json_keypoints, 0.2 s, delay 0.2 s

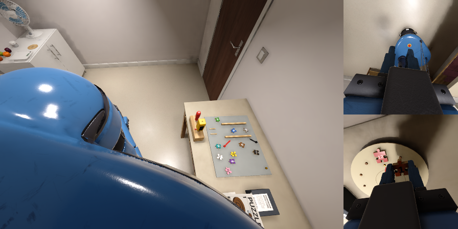R 121 -764 104, 0 1 -100, -84 -55 0, 32. L 219 471 171, 0 0 -100, 64 -77 0, 26. Base. Camera 88 35 914, 45 27 -85, 52 -86 0
{"right": {"points": [121.5, -765.0, 223.7, 142.9, -749.6, 103.8, 99.6, -777.9, 103.6]}, "left": {"points": [218.5, 471.3, 290.8, 233.3, 453.6, 170.8, 203.9, 488.8, 170.8]}, "base": [0.0, 0.0, 0.000]}

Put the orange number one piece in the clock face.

{"right": {"points": [122.2, -763.7, 187.9, 143.3, -749.8, 68.1, 102.0, -776.9, 67.8]}, "left": {"points": [218.7, 471.1, 290.9, 233.5, 453.4, 170.9, 204.1, 488.6, 170.8]}}
